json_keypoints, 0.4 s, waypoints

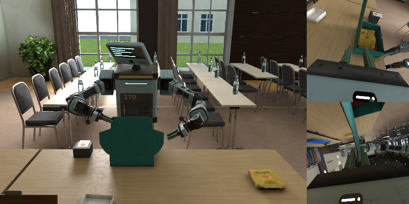R 556 -143 333, 0 90 -43, -100 0 0, 17. L 557 234 222, -2 -87 -50, -100 1 1, 33. Base. Camera 2158 99 941, -96 2 -29, 2 100 1
{"right": {"points": [556.1, -251.1, 384.7, 574.4, -142.6, 333.5, 537.7, -142.6, 333.5]}, "left": {"points": [558.5, 337.6, 282.0, 530.2, 234.0, 222.4, 583.2, 233.3, 221.9]}, "base": [0.0, 0.0, 0.000]}

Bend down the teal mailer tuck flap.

{"right": {"points": [555.3, -231.6, 376.2, 574.2, -123.2, 325.0, 537.5, -123.1, 324.8]}, "left": {"points": [558.5, 337.6, 282.2, 529.8, 234.0, 222.6, 583.4, 233.3, 222.0]}, "base": [-0.1, -0.3, 0.000]}
